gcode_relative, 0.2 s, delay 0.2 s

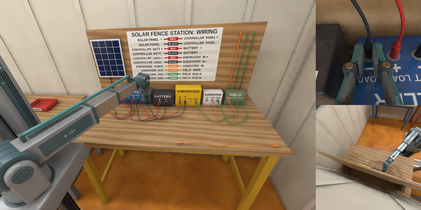R 365 749 59, 0 36 -93, -100 0 0, 11. Base. Camera 596 -263 673, -13 83 -54, 99 12 -5

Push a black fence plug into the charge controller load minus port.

G91 G1 X0.3 Y-6.2 Z0.3 A0.0 B0.0 C0.0 S0.0
